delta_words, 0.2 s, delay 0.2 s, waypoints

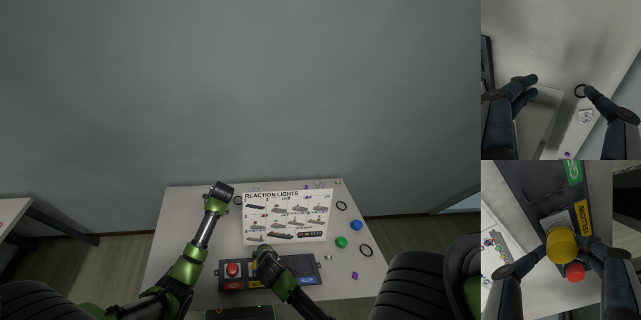R 74 881 163, -15 99 -6, -19 -9 -98, 39, tips 0 -28 145, 12 29 146, -12 28 146. L -85 808 415, 0 100 0, -21 0 98, 70, tips 0 44 145, 12 -43 147, -12 -43 147. Base. Camera 969, 0 75 66, 100 0 0

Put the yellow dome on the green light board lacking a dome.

R down 25 near 3 close 14t500510498i500491498m500493499 L right 0 tipaway 0 close 1t500500501i500500500m500500500 B500500500
